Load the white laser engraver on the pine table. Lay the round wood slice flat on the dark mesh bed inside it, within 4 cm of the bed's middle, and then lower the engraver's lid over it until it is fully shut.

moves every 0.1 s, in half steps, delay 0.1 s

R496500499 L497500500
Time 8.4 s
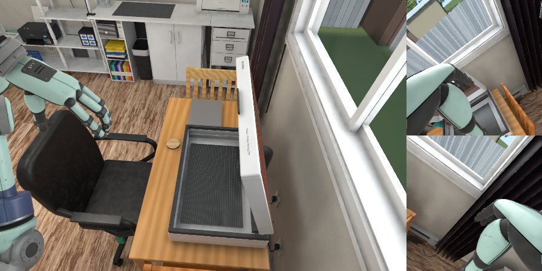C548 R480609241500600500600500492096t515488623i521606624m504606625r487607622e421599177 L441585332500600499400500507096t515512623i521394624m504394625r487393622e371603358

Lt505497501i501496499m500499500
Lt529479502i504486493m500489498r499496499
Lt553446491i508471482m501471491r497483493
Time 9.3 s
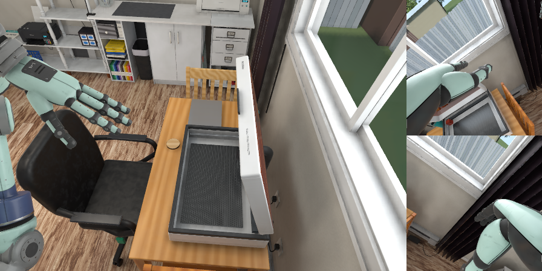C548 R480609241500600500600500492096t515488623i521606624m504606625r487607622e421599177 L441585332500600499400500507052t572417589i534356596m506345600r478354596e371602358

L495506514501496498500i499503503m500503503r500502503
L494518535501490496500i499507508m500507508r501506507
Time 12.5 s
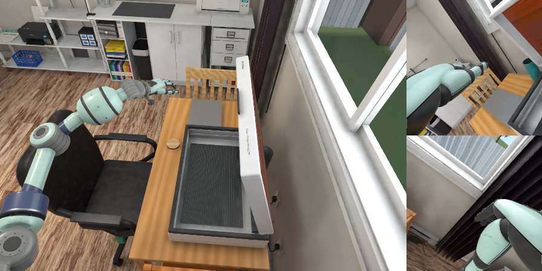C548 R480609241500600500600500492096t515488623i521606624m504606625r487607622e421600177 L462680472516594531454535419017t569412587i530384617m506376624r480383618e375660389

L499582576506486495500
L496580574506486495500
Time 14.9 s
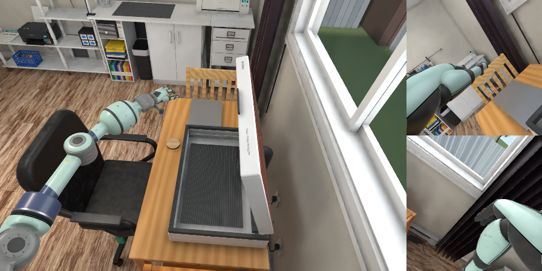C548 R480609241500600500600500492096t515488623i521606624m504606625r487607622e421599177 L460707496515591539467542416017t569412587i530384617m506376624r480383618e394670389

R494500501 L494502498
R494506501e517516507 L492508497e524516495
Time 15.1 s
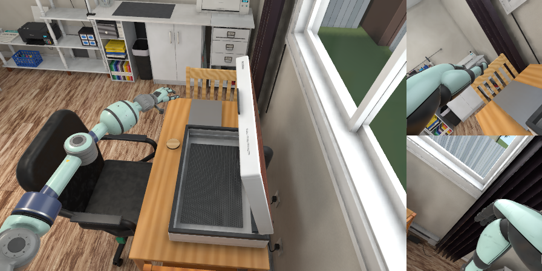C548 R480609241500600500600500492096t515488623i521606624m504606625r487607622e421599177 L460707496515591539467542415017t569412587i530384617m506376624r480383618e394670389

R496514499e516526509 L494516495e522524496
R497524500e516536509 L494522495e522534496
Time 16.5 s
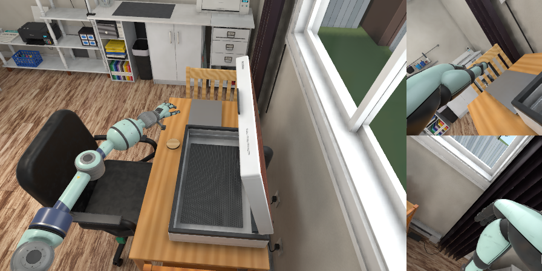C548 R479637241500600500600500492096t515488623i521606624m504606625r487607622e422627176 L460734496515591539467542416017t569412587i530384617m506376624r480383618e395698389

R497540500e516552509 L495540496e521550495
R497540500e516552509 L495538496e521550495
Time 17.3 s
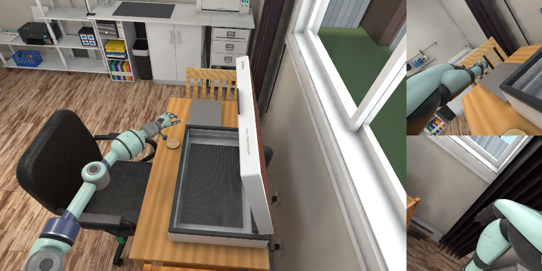C548 R480655241500600500600500492096t515488623i521606624m504606625r487607622e422645176 L459752496515591539467542416017t569412587i530384617m506376624r480383618e395716389

R496536499e514550508 L496536495e520548497
R496540499e514550508 L495540496e521550495
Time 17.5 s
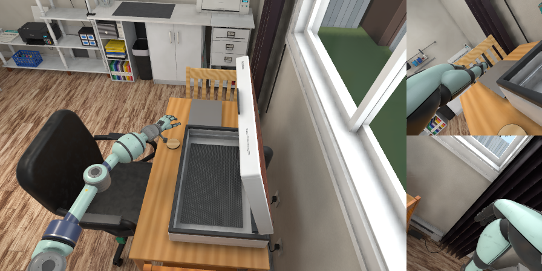C548 R480659241500600500600500492096t515488623i521606624m504606625r487607622e422649176 L460757496515591539467542416017t569412587i530384617m506376624r480383618e395720389

R496542499e515552506 L494544498e521552495
R497540500e514552508 L497542498e521552495
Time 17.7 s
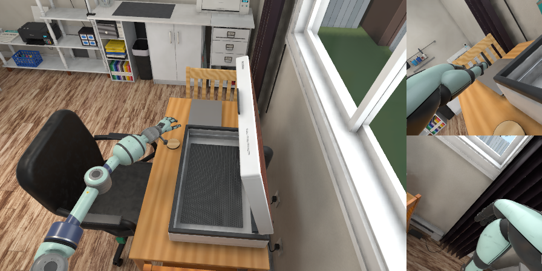C548 R480662241500600500600500492096t515488623i521606624m504606625r487607622e422651176 L459760496515591539467542415017t569412587i530384617m506376624r480383618e395722389

R497540500e514552508 L497540498e521552495
R497544500e515552506 L495544496e521552495
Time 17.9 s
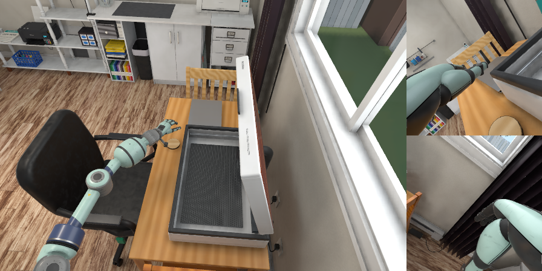C548 R480668241500600500600500492096t515488623i521606624m504606625r487607622e422658177 L460765496515591539467542416017t569412587i530384617m506376624r480383618e395729389

R494544501e514552505 L495544496e520550497
R496542499e514552505 L495544496e520552497
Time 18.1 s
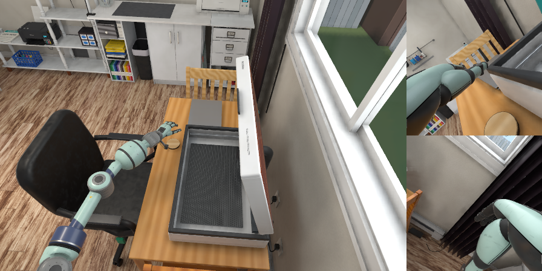C548 R480673241500600500600500492096t515488623i521606624m504606625r487607622e422663176 L460770496515591539467542415017t569412587i530384617m506376624r480383618e395734389

R497540500e514552508 L497540498e520552497
R497540500e514552508 L495542496e520552497
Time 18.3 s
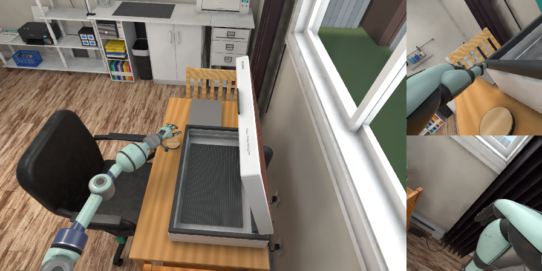C548 R479677241500600500600500492096t515488623i521606624m504606625r487607622e422667176 L460774496515591539467542416017t569412587i530384617m506376624r480383618e395738389

R497542500e514552508 L497542498e518552496
R497544500e514552505 L494544498e518552496
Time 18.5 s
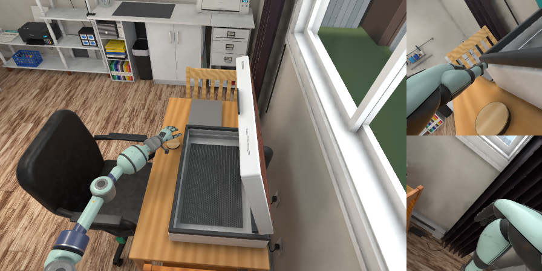C548 R480682241500600500600500492096t515488623i521606624m504606625r487607622e422672177 L460779496515591539467542416017t569412587i530384617m506376624r480383618e396743389

R497540500e514552505 L495542496e518550496
R496534499e513548509 L495536496e518548496
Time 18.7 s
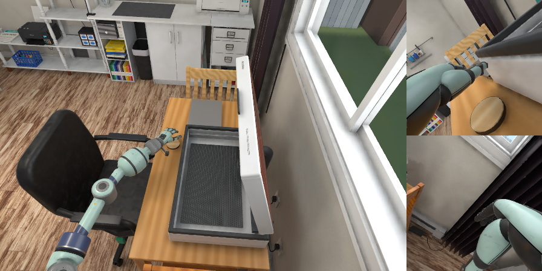C548 R480686241500600500600500492096t515488623i521606624m504606625r487607622e422676177 L459784496515591539467542416017t569412587i530384617m506376624r480383618e396747389

R496528499e511546513 L497528498e518546496
R497518500e511536513 L497520498e518534496
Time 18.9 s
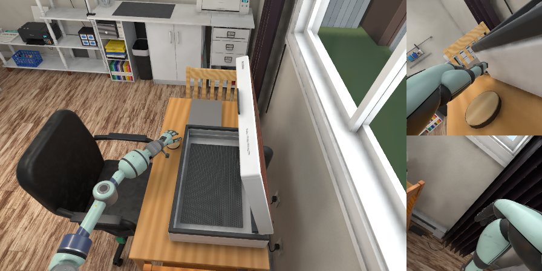C548 R480690241500600500600500492096t515488623i521606624m504606625r487607622e422681177 L460787496515591539467542416017t569412587i530384617m506376624r480383618e396751389

R497510500e513522509 L495510496e517520497
hold
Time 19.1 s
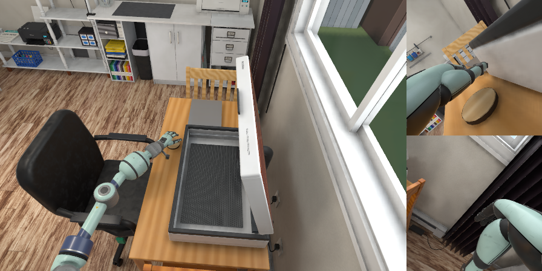C548 R480691241500600500600500492096t515488623i521606624m504606625r487607622e422682178 L460789496515591539467542416017t569412587i530384617m506376624r480383618e396753389

L495502496
hold
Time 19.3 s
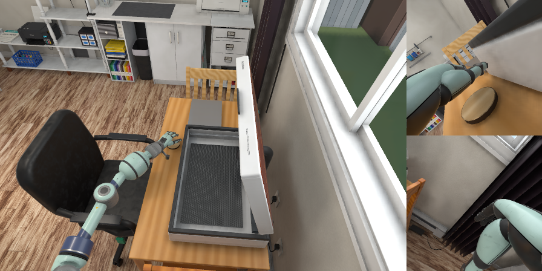C548 R479692241500600500600500492096t515488623i521606624m504606625r487607622e422682178 L459789496515591539467542416017t569412587i530384617m506376624r480383618e395753389

hold
hold
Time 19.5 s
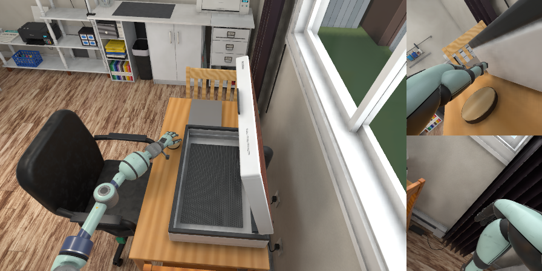C548 R480692241500600500600500492096t515488623i521606624m504606625r487607622e422682178 L460789496515591539467542416017t569412587i530384617m506376624r480383618e395753389

L498518499
L501536498501498498500
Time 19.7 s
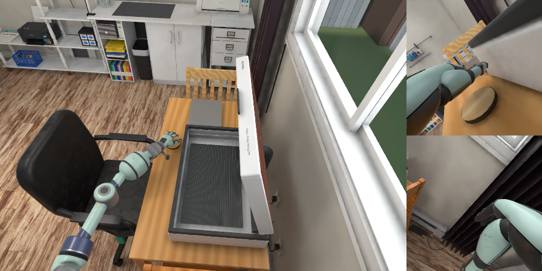C548 R480692241500600500600500492096t515488623i521606624m504606625r487607622e422682178 L460789496515591539467542416017t569412587i530384617m506376624r480383618e395753389

L502544497
L498538499500500500500
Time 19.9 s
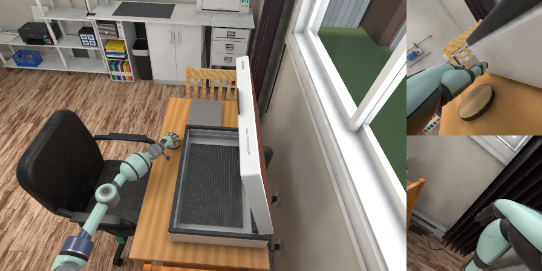C548 R480692241500600500600500492096t515488623i521606624m504606625r487607622e422682178 L460794496515590540468543415017t569412587i530384617m506376624r480383618e397755388

L497528498
L496520495
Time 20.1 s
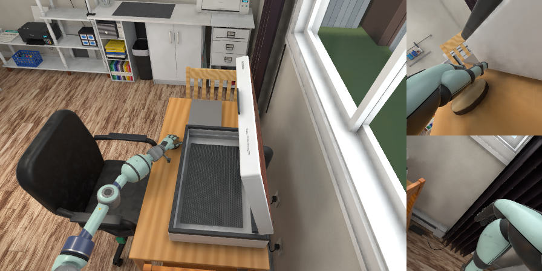C548 R480692241500600500600500492096t515488623i521606624m504606625r487607622e422682178 L460797496515591540468543416017t569412587i530384617m506376624r480383618e398756388

L492508487497500500500
L488498476493500503500
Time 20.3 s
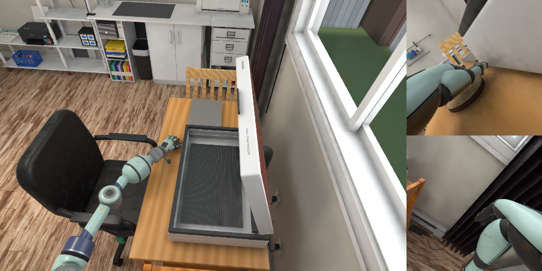C548 R480692241500600500600500492096t515488623i521606624m504606625r487607622e422682178 L461799496515591540467542416017t569412587i530384617m506375624r480383618e399757388

L483494463488500503500
L478490452484500505500m500503501
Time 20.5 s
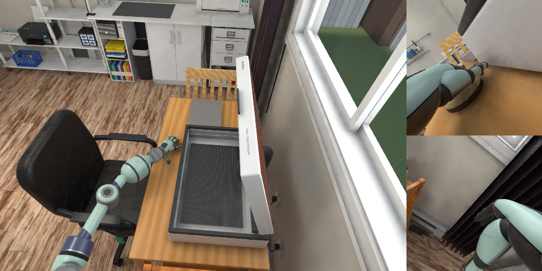C548 R480692241500600500600500492096t515488623i521606624m504606625r487607622e422682178 L460799494514591538467541415018t569412587i530384617m506374623r480383618e395755389

L477490446483500507500m500504501
L477490446483500507500m500505502
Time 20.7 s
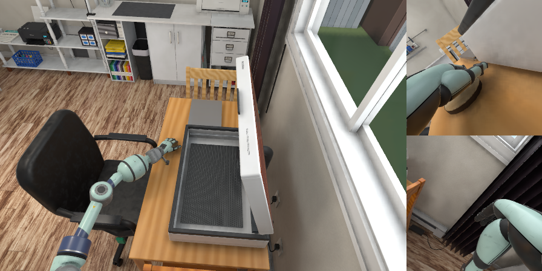C548 R479692241500600500600500492096t515488623i521606624m504606625r487607622e422682178 L457798488512594532466534412018t569412587i530384617m506374623r480383618e385748390

L477490446481500506500
L476490448481500506500
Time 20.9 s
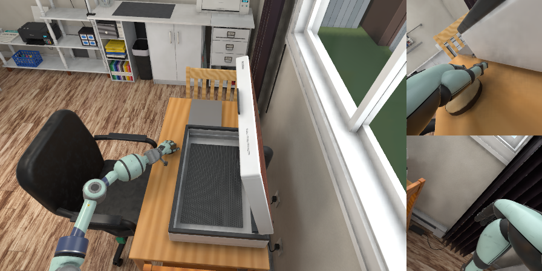C548 R480692241500600500600500492096t515488623i521606624m504606625r487607622e422682178 L455796482510596526466528410018t569412587i530384617m506374623r480383618e380744390

L476490448483500507500m499505503
L478490449483500507500m499506503
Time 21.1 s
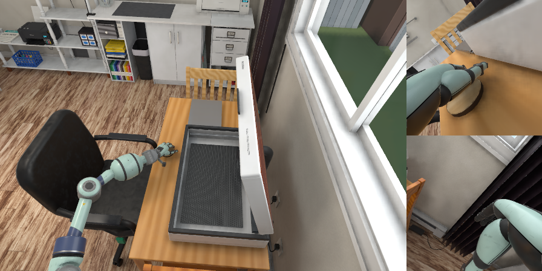C548 R480692241500600500600500492096t515488623i521606624m504606625r487607622e422682178 L453795476508598520466522409018t569412587i530384617m506374623r480383618e376740389

L483492458484500505500
L487490471486500505500m500507503
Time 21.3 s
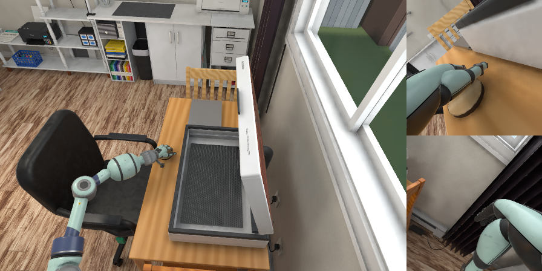C548 R479692241500600500600500492096t515488623i521606624m504606625r487607622e422682178 L451794471506599515465516408018t569412587i530384617m505374623r480383618e373738389

L492478487m500507503
L498460503494502501500
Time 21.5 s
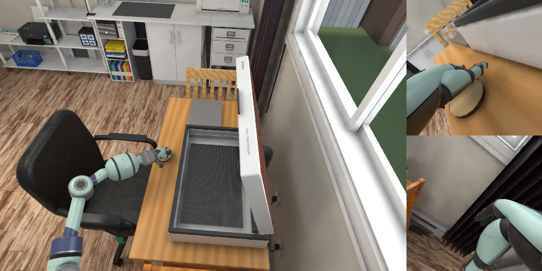C548 R479692241500600500600500492096t515488623i521606624m504606625r487607622e422682178 L450793468504599511465512407017t569412587i530384617m505376624r480383618e372737389

L500436520493504503500m501501500
L502424528489506505500m501497499
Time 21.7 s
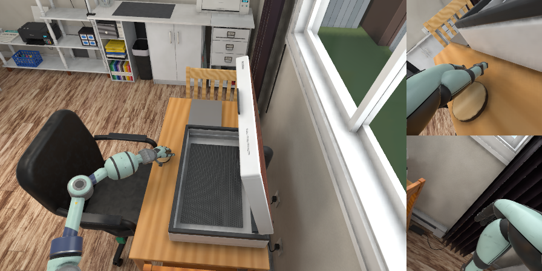C548 R480692241500600500600500492096t515488623i521606624m504606625r487607622e422682178 L450788469504599510464510407015t569412587i530384617m505381626r480383618e374738389

L500438527488506506500m500496498
L495456524491506506500
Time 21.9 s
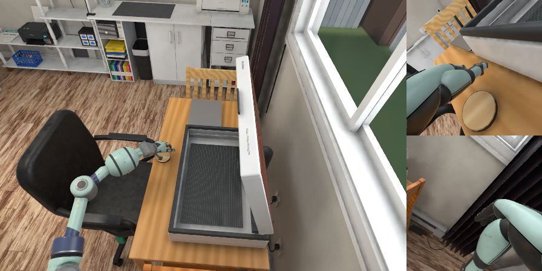C548 R479692241500600500600500492096t515488623i521606624m504606625r487607622e422682178 L450781471503600506462507408015t569412587i530384617m506380625r480383618e377740389

L492478514492504504500m500498499
hold
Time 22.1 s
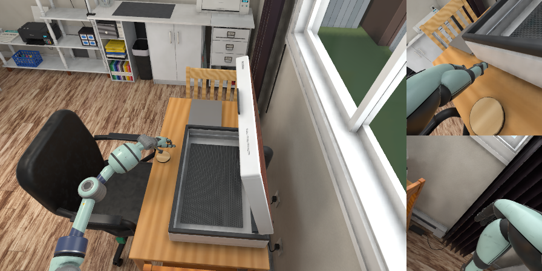C548 R480692241500600500600500492096t515488623i521606624m504606625r487607622e422682177 L450775474501600501460501409017t569412587i530384617m505377624r480383618e388745390

hold
hold
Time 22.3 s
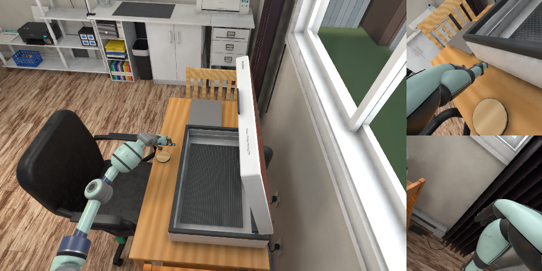C548 R480692241500600500600500492096t515488623i521606624m504606625r487607622e422682177 L450776474500600499459499409017t569412587i530384617m505376624r480383618e389746389

L495500496500500500500
hold
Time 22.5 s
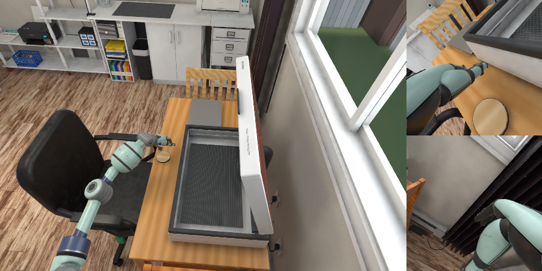C548 R479692241500600500600500492096t515488623i521606624m504606625r487607622e422682178 L450775474500600500459500409017t569412587i530384617m506376624r480383618e389746389

hold
hold
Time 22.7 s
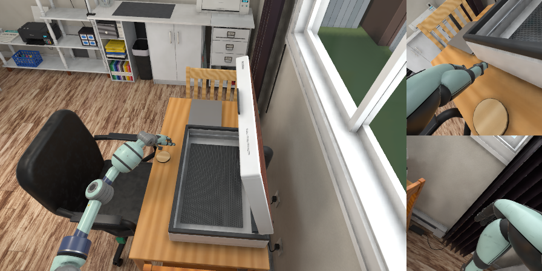C548 R480692241500600500600500492096t515488623i521606624m504606625r487607622e422682178 L450775474500600499459499409017t569412587i530384617m506376624r480383618e390746389

Lt501502501
Lt505518512i497502503m500502501r501501501
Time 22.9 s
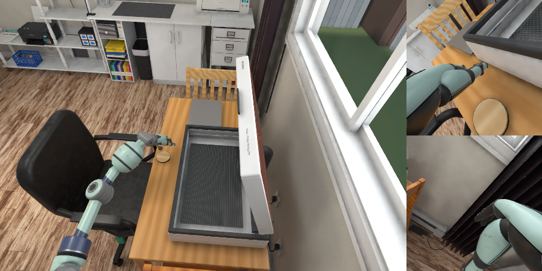C548 R480692241500600500600500492096t515488623i521606624m504606625r487607622e422682178 L450775474500600499459499409017t569412587i530384617m506376624r480383618e390746389

Lt497551531i494506505m499508502r502503501
Lt467580537i492511507m499511502r505507502
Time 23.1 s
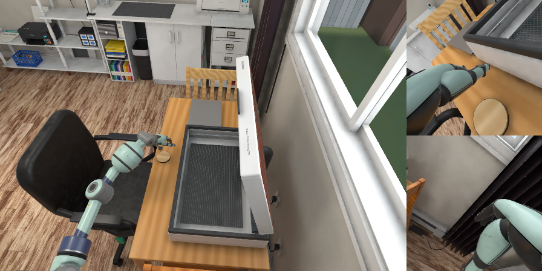C548 R480692241500600500600500492096t515488623i521606624m504606625r487607622e422682178 L450775474500600499459499409032t573429599i527385620m505379625r481384619e390746389

Lt446577526i494509504m499513500r506508503
Lt452551510m499509500r505507502
